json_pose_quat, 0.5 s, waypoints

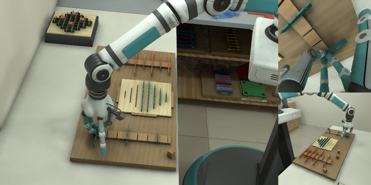R 617 434 51, 0 0 -100, 98 19 0, 2, tips 0 -8 146, 106 -34 135, 6 7 147, -7 7 147, -106 -35 135. Camera 292 1443 1068, 15 -77 -63, -97 -25 7
{"arm": {"position": [0.617, 0.434, 0.051], "rotation": [0.001, 0.635, 0.773, 0.002], "gripper": 0.002, "thumb": [0.000, -0.008, 0.146], "index": [0.106, -0.034, 0.135], "middle": [0.006, 0.007, 0.147], "ring": [-0.007, 0.007, 0.147], "little": [-0.106, -0.035, 0.135]}}

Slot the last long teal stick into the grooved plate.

{"arm": {"position": [0.615, 0.431, 0.075], "gripper": 0.000, "thumb": [0.000, -0.004, 0.145], "index": [0.099, -0.032, 0.139], "middle": [0.002, 0.004, 0.144], "ring": [-0.003, 0.003, 0.144], "little": [-0.101, -0.033, 0.139]}}
